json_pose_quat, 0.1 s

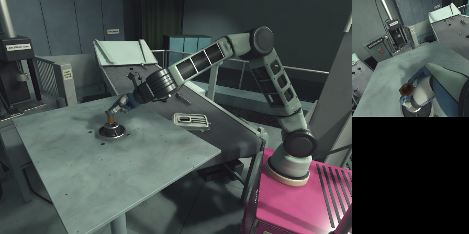R 933 361 970, 50 67 -55, 66 -70 -25, 18, tips 12 17 105, 13 59 105, 6 37 55, -9 35 48, -18 34 44. Camera 461 895 1304, 34 -83 -45, -91 -41 6
{"arm": {"position": [0.933, 0.361, 0.970], "rotation": [0.275, -0.838, -0.269, -0.388], "gripper": 0.018, "thumb": [0.012, 0.017, 0.105], "index": [0.013, 0.059, 0.105], "middle": [0.006, 0.037, 0.055], "ring": [-0.009, 0.035, 0.048], "little": [-0.018, 0.034, 0.044]}}

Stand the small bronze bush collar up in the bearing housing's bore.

{"arm": {"position": [0.933, 0.360, 0.970], "gripper": 0.003, "thumb": [0.013, 0.026, 0.103], "index": [0.014, 0.051, 0.103], "ring": [-0.009, 0.036, 0.048]}}
